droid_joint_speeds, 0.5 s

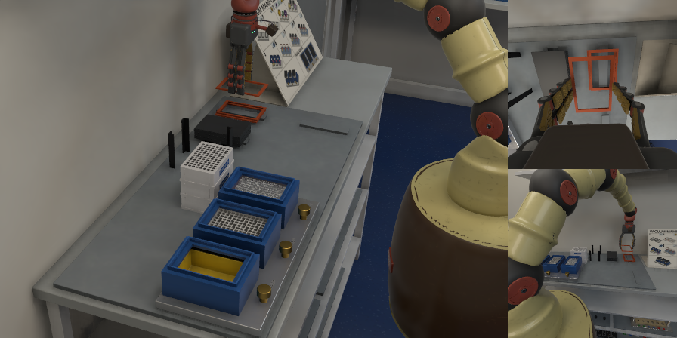R joints 43 42 18 57 0 61 -28, 591 -515 997, 1 -1 -100, -25 -97 1, 84. Torso joints 262. Base. Camera 443 1133 1752, 5 -84 -53, -100 -8 3

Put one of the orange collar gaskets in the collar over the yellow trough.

[-0.24, -0.44, 0.18, 0.46, 0.00, -0.20, 0.24, 0.41, 0.000, 0.000, 0.000, 0.000]
